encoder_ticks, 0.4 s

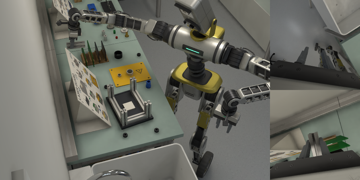R joints -37 75 67 75 -114 102 16, 268 -701 202, 14 -16 -98, -75 -66 0, 30. L joints 125 70 -124 121 -80 84 46, 360 300 172, 0 0 -100, -2 -100 0, 44. Torso joints 475. Base. Camera 1444 483 1475, -59 -37 -72, -53 85 0
1623,2902,2808,2905,753,3208,2234,30,3473,2849,641,3429,1135,3006,2571,44,475,0,0,2048

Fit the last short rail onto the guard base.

1641,2924,2866,2918,777,3287,2050,20,3473,2850,641,3429,1135,3006,2570,44,475,0,0,2048
